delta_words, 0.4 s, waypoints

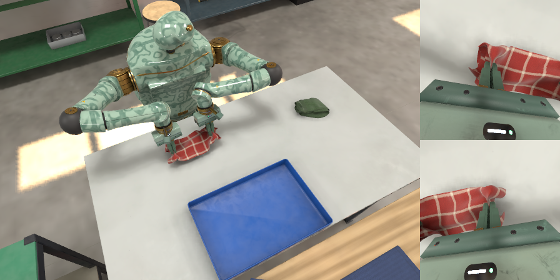R -194 923 588, 12 97 -22, -87 0 -49, 2. L -28 924 682, 13 97 -23, -87 0 -48, 3. Base. Camera 992, -3 82 57, 100 4 0

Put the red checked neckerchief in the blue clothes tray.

R right 42 up 69 near 56 tipnear 2 cw 1 tipright 1 close 2 L right 44 up 68 near 57 tipnear 3 cw 1 tipright 2 close 3 B500500500
